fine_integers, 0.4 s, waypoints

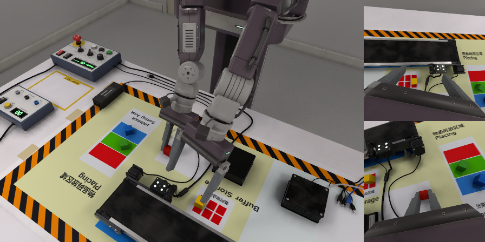R 561 45 769, 48 -2 -88, -5 -100 0, 24. L 685 186 875, 46 -12 -88, -25 -97 1, 110. Camera 992 347 1456, -59 -35 -73, -52 85 1
56103,4493,76890,30346,-759,7682,2380,68542,18592,87478,29605,-3729,7409,11000

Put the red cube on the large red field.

56105,4482,79290,30311,-862,7556,1426,68584,18661,87463,29558,-3752,7424,11000
